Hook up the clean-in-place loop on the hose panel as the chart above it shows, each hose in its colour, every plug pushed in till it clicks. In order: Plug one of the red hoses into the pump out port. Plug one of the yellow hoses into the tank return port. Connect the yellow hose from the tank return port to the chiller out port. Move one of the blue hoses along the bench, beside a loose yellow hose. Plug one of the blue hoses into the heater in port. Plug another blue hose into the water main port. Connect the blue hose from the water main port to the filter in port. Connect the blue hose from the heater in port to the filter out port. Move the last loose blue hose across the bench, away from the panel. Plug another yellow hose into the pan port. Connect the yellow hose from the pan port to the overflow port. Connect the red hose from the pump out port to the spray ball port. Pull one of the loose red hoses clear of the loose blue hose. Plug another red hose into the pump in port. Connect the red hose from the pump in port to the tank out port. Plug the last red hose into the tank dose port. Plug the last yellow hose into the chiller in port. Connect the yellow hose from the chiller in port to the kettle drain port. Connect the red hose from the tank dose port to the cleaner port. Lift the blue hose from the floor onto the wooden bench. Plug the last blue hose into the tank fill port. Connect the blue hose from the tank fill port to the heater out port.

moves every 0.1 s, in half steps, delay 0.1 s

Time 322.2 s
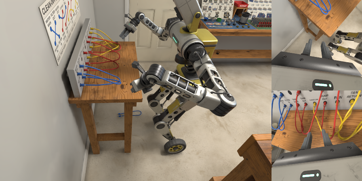C544 R481660573436565460454509588034e573668604 L506646404469583547583500555030e590622362

R567536610514496489500
R567534610511496488500
R568534615511496488500
R571536618512496490500
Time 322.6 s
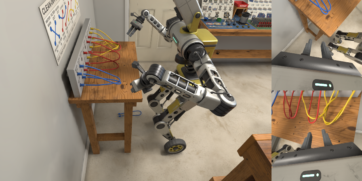C544 R496666596441573464451503587034e585669602 L506646404469583547583500555030e590622362

R574534618512496490500
R574534615511496488500e542474510
R570540608514498486500e545464514
R570554595517500483500e541472505
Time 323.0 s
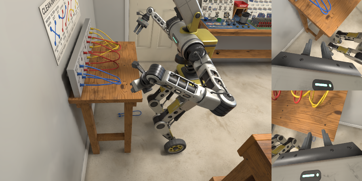C544 R511673620447580470448498585034e594664604 L506646404469583547583500555030e590622362

R569582568521504478500
R566610539526510471500
R552622504527512467500
R539622478527514467500e532526461
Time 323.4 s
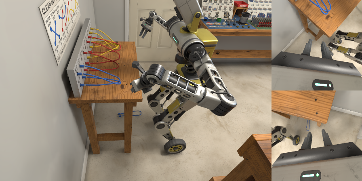C544 R524693629463592488451492587034e603664599 L506646404469583547583500555030e590622362

R535620466526514468500e524528460
R535616461524514470500
R533614455521510469500
R529614450518502472500
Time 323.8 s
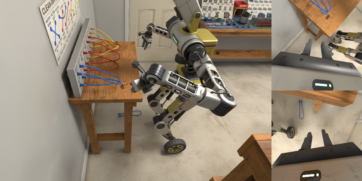C544 R531719621485599507457487589034e607669592 L506646404469583547583500555030e590622362

R524614444515488477500
R519612435509472482500
R511608429505456488500
R507606424501444492500
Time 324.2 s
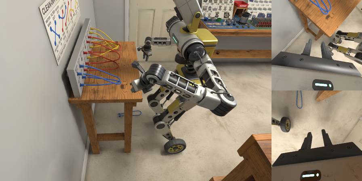C544 R535743607497599514439487578034e606672588 L506646404469583547583500555030e590622362

R501602419496438493500e484518490
R497598417494434492500e472524492
R494596417494432492500
R492592418496432493500
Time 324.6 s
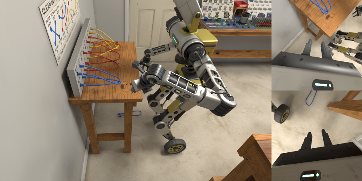C544 R535765590497600509409493540034e600677586 L506646404469583547583500555030e590622362

R492590421498432494500
R495588424499436493500
R499572436499448493500
R501550450499460496500
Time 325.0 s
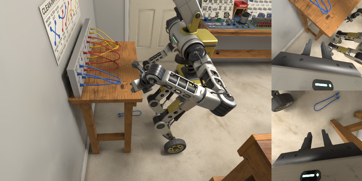C544 R533784574499600508400499495034e589684582 L506646404469583547583500555030e590622362

R501526473499478498500
R501508492
hold
hold
hold
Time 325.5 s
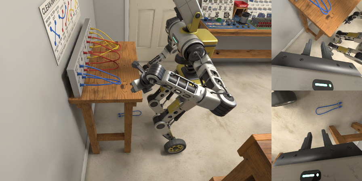C544 R533787570499600507401500485034e587685581 L506646404469583547583500555030e590622362

R500500500
hold
R499500498
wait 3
R500502500 L500502500
R500508500e502510493 L500510500e500508500
R500518500e503520495 L500520500e500518500
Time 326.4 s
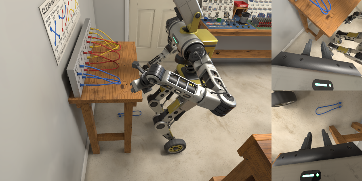C544 R533788570498600507401500486034e587686580 L506647404469583547583500555030e590623362

R500528500e502530499 L500528500e500530500
R500538500e498538501 L500534500e500536500
R500544500e497542500 L500544500e502540499
R500552500e493546495 L500552500e504540499
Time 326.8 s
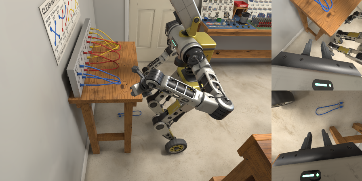C544 R533796570499600507401500486034e587694580 L506655404469583547583500555030e590630362

R500548500e496544495 L500548500e503540500
R500542500e500542500 L500542500e500540500
R500542500e500542500 L500542500e500542500
R500540500e500542500 L500540500e500542500
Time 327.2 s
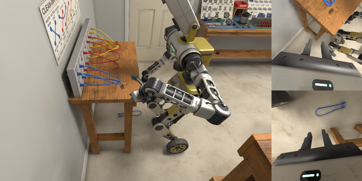C544 R533806570499600507401500485034e586703579 L506665404469583547583500555030e591639362

R500540500e500540500 L500540500e500542500
R501538502e501540502 L500540500e500540500
R500540500e500542500 L500542500e500540500
R500540500e500542500 L500540500e500542500
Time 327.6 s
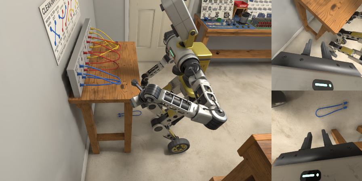C544 R533815570499600507401500485034e587712579 L506674404469583547583500555030e591648362

R500542500e499542498 L500542500e500542500
R500540500e500540500 L500540500e500540500
R500538500e500540500 L500538500e500540500
R500540500e498540501 L500540500e500540500
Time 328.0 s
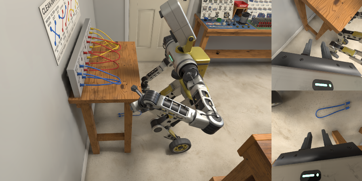C544 R533823570499600507401500485034e587721579 L506682404469583547583500555030e591657362

R500542500e497542500 L500542500e500540500
R500542500e499542498 L500540500e500540500
R500540500e500540500 L500540500e500540500
R500538500e501540502 L500540500e500540500
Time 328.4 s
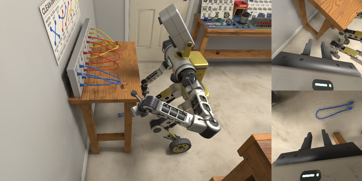C544 R533832570499600507401500485034e586729579 L506691404469583547583500555030e591665362

R500538500e501540502 L500540500e500542500
R501540502e500540500 L500540500e500542500
R500540500e500540500 L500540500e500540500
R499538498e500540500 L500538500e500540500
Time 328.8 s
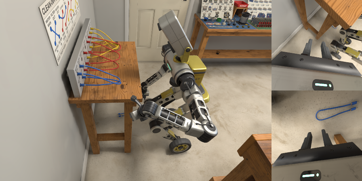C544 R533841570499600507401500485034e587738579 L506700404469583547583500555030e591674362

R500534500e501540502 L500534500e497540500
R501526502e505536506 L500528500e494542499
R500518500e504524505 L500516500e497530500
Re500510500
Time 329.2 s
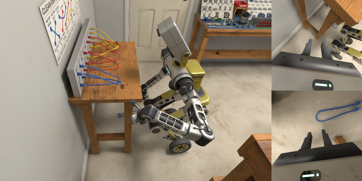C544 R533847570499600507401500486034e588745580 L506706404469583547583500556030e590682362

R500502500 L500502500
hold
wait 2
R500502500
R500510500e500510500 L500508500e500508500
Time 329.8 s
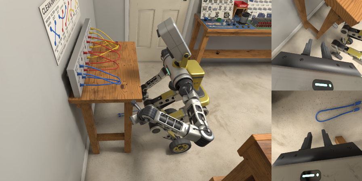C544 R533847570499600507401500485034e587745580 L506706404469583547583500555030e590682362

R500522500e500524500 L500522500e500522500
R500536500e499536498 L500538500e500536500
R500548500e495542497 L500548500e503538500
R499550498e495544497 L500550500e503538500
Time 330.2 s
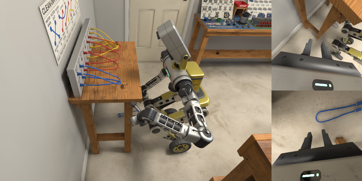C544 R533853570499600507401500485034e587752579 L506712404469583547583500555030e590688362

R500546500e497544497 L500544500e503540500
R500540500e500542500 L500540500e500540500
R500540500e500540500 L500540500e500540500
R501540502e500540500 L500540500e500540500
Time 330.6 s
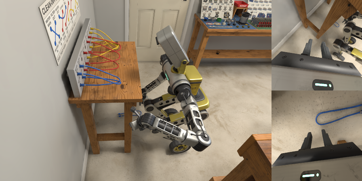C544 R533863570499600507401500485034e587761579 L506722404469583547583500555030e591697362

R500538500e500540500 L500540500e500540500
R500538500e501540502 L500538500e500540500
R500534500e503540503 L500534500e497542500
R500524500e505532506 L500524500e494540499
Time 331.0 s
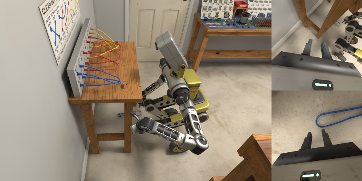C544 R533871570499600507401500485034e587770579 L506730404469583547583500555030e590706362

L500510500
hold
hold
hold
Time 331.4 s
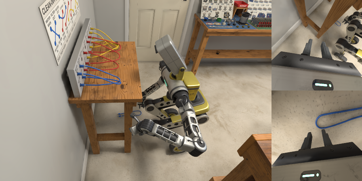C544 R533873570498600507401500485034e587771580 L506732404469583547583500556030e590708362

hold
R500524500499500498503
R500548500497500500497
R500562497496500498500
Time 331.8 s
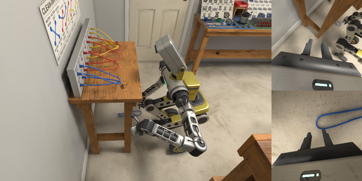C544 R533878570499600506401500486031e584773578 L506732404469583547583500555030e590708362

R502562496496498498500
R502540496e462506495
Re474494519
R500500503e482490525
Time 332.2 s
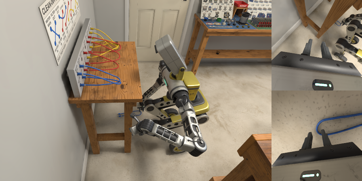C544 R534887570500600504401500484031e577775576 L506732404469583547583500555030e590708362

Re482492522
R500504500e481492518
R499520498e473502496
R499538498497500500500
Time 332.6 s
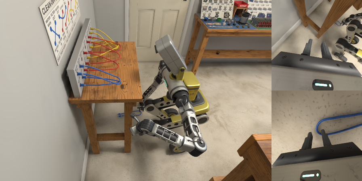C544 R534889570500600504401500485031e572774579 L506732404469583547583500555030e590709362

R500540500
R500534503
R500520500
hold
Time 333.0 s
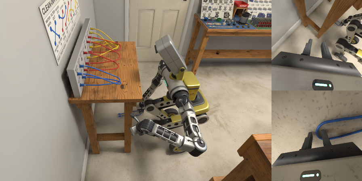C544 R533896570500600503401500485031e566776572 L506732404469583547583500555030e590709362

hold
hold
hold
Re491496505
Re485494510
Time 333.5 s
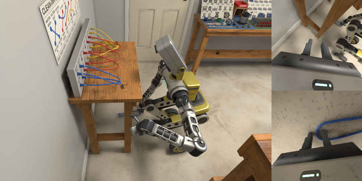C544 R534896570500600503401500485031e565776572 L506732404469583547583500555030e590708362

Re483494511
hold
R500502500e487496506
R500506500
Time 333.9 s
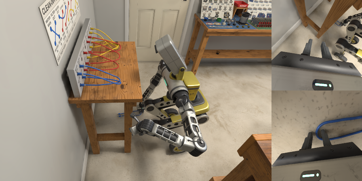C544 R533896570500600503401500485031e562775574 L506732404469583547583500555030e590708362

R500510503
R502510499
R500510500
R500500500
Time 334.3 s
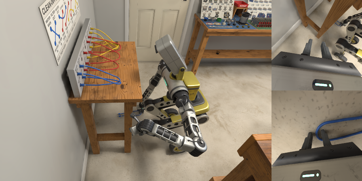C544 R533897570500600503401500485031e561775572 L506732404469582547583500555030e590708362

hold
hold
hold
hold
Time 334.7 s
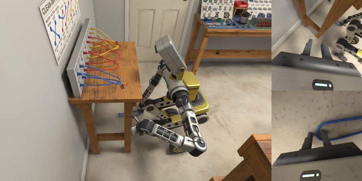C544 R533897570500600503401500485031e561775573 L506732404469583547583500555030e590709362

hold
R500500500500500500469
hold
R500500500
hold
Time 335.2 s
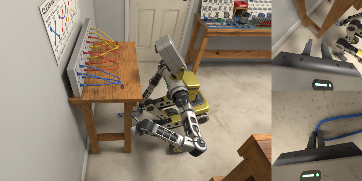C544 R533897570500600503401500485008e561775573 L506732404469583547583500555030e590708362

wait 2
R503480503
R508458506
R510444510
R511438507
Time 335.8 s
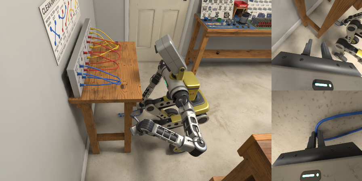C544 R534891571500600503401500485008e566771583 L506732404469583547583500555030e590708362

R511436507
R509438505
R508440504
R508440504
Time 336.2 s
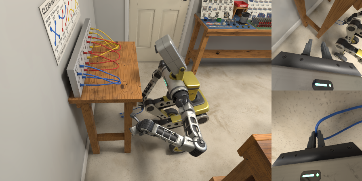C544 R536877572499600503401500485008e571763596 L506732404469583547583500555030e590708362

R508444504
R505454503
R503474500
hold
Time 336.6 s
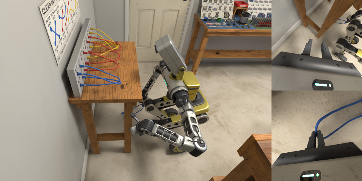C544 R538866573500600503401500485008e573756602 L506732404469583547583500555030e590708362

R500500500
hold
hold
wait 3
R500496500 L500496500
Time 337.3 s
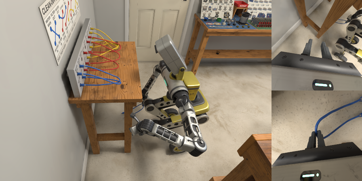C544 R538866573500600503401500485008e573756602 L506732404469583547583500555030e590708362

R500488500e502490499 L500488500e500488500
R500482500e500482497 L500482500e500478500
R500478500e500476497 L500476500e502472499
R500472500e499472498 L500472500e500470500
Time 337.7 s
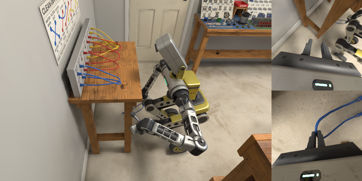C544 R538862573500600503401500485007e573753602 L506728404469583547583500555030e590705362

R500464500e500464500 L500464500e500464500
R500458500e500460500 L500460500e500460500
R500452500e500456503 L500452500e497460500
R500446500e499452506 L500446500e494462499
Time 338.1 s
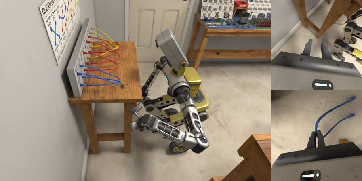C544 R538853573500600503401500485007e573744603 L506719404469583547583500555030e590697362

R500450500e501454504 L500450500e497460500
R500458500e500458500 L500460500e500458500
R500460500e499458498 L500460500e500458500
R500458500e499458498 L500458500e500456500
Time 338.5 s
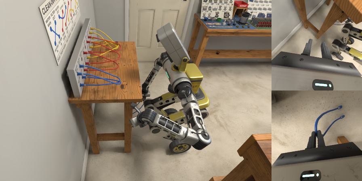C544 R538843573500600503401500485007e573734603 L506709404469583547583500555030e589688362

R500458500e500458500 L500458500e500456500
R500458500e500458500 L500458500e500458500
R500456500e500458500 L500456500e500458500
R500458500e500460500 L500460500e500456500
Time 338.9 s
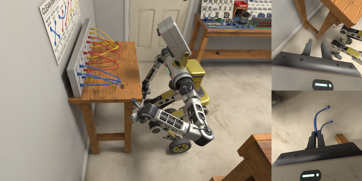C544 R538834573500600503401500485007e573725603 L506700404469583547583500555030e589679362

R500462500e499462498 L500462500e500458500
R500460500e500460500 L500458500e500460500
R500458500e500458500 L500458500e500460500
R500458500e500458500 L500460500e500458500
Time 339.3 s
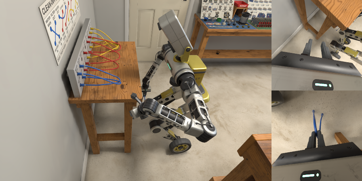C544 R538825573500600503401500485007e573716603 L506691404469583547583500555030e589670362

R500460500e499460498 L500462500e500458500
R500458500e500458500 L500456500e500458500
R500458500e500458500 L500456500e500458500
R500458500e500458500 L500458500e500458500
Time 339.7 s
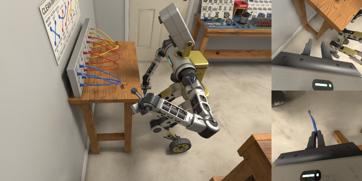C544 R538816573500600503401500485007e573707603 L506682404469583547583500555030e589660362

R500456500e500458500 L500458500e500458500
R500456500e500458500 L500458500e500458500
R500460500e499460498 L500460500e500458500
R500458500e500458500 L500458500e500458500
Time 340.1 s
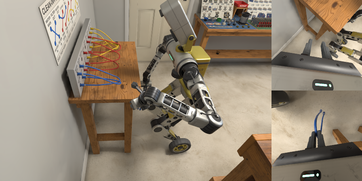C544 R538807573500600503401500485007e573698603 L506673404469583547583500555030e589651362

R500458500e500458500 L500458500e500456500
R500456500e498458501 L500458500e500458500
R500460500e500460500 L500460500e500460500
R500458500e500460500 L500458500e500460500
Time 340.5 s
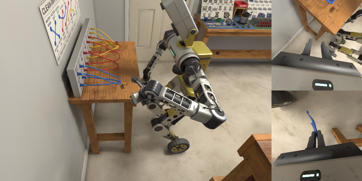C544 R538798573500600503401500485007e573689603 L506664404469583547583500555030e589642362

R500460500e499460498 L500460500e500458500
R500456500e500458500 L500458500e500458500
R500458500e500458500 L500458500e500458500
R501460502e500458500 L500458500e500458500
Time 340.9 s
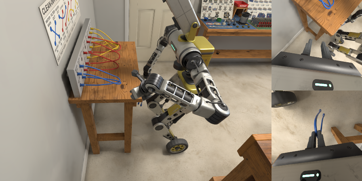C544 R538789573500600503401500485007e573680603 L506655404469583547583500555030e589633362

R500458500e499458498 L500458500e500458500
R500454500e500456500 L500456500e500456500
R500456500e500458500 L500458500e500456500
R500460500e500460500 L500460500e500458500
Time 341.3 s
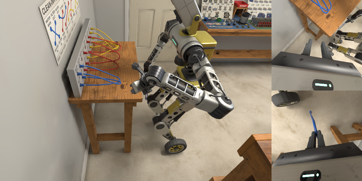C544 R538779573500600503401500485007e573670603 L506646404469583547583500555030e589624362

R500462500e499462498 L500460500e500460500
R500460500e499460498 L500460500e500458500
R500460500e499460498 L500462500e502456499
R500466500e499464496 L500466500e503456500
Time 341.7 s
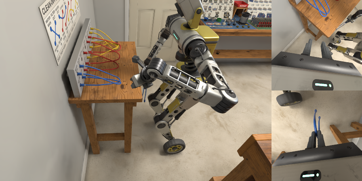C544 R538771573500600503401500485007e573662603 L506637404469583547583500555030e589615362

R500472500e499470493 L500472500e504460499
R499478498e499478496 L500480500e503472500
R499486498e499486498 L500486500e500484500
R500492500 L500492500
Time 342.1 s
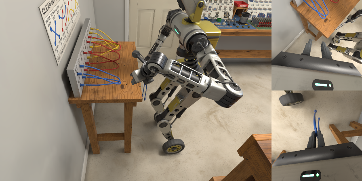C544 R538767573500600503401500485007e573657602 L506633404469583547583500555030e590609362

hold
hold
hold
hold
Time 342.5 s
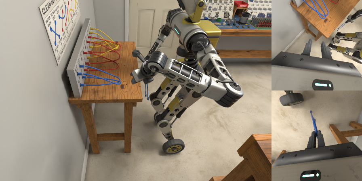C544 R538766573500600503401500485007e573656602 L506632404469583547583500555030e590608362

hold
hold
hold
hold
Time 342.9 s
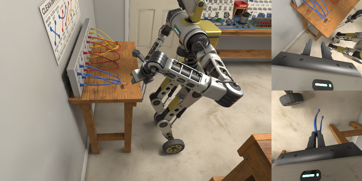C544 R538766573500600503401500485007e573656602 L506632404469583547583500555030e590608362

hold
hold
hold
hold
